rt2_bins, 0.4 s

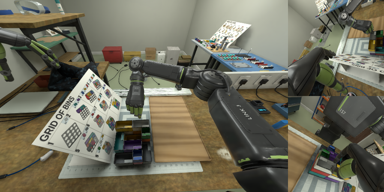R 375 7 163, -16 0 -99, -98 10 16, 4, tips 15 33 125, 15 61 126, 6 43 74, -10 40 66, -21 39 59. L 397 337 387, 0 0 -100, -69 72 0, 96, tips 15 12 123, 21 -106 124, 4 -106 125, -13 -107 122, -28 -104 102. Base. Camera 106 0 542, 72 -3 -69, -4 -100 0

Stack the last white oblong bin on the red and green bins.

0 120 97 155 128 128 128 73 129 97 127 128 159 127 128 128 128 128 128 128 128 128 128 128 128 128 128 128 128 0 128 128 128 128 128 128 128 128 128 128 128 128 128 128 128 128 128 128
